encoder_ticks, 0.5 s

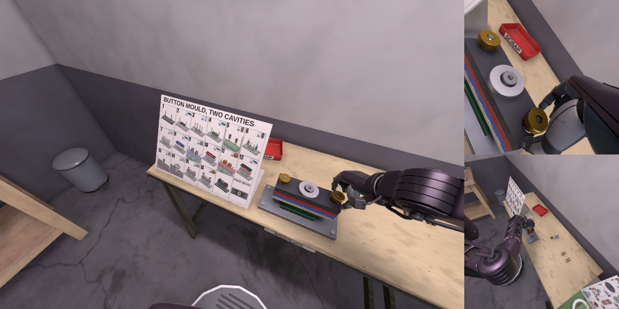R joints 114 54 -123 128 -121 49 -117, 457 -127 155, -1 0 -100, 91 42 -1, 27, tips 12 12 104, 13 67 106, 6 37 62, -8 34 55, -18 33 49. Torso joints 679. Base. Camera 123 32 561, 63 30 -72, 43 -90 0
3346,2659,644,3501,671,2601,713,27,12,12,104,13,67,106,6,37,62,-8,34,55,-18,33,49,679,0,0,2048

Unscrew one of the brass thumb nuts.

3339,2504,653,3530,637,2928,1295,27,12,12,104,13,66,106,6,37,62,-9,33,55,-17,33,49,681,0,0,2048
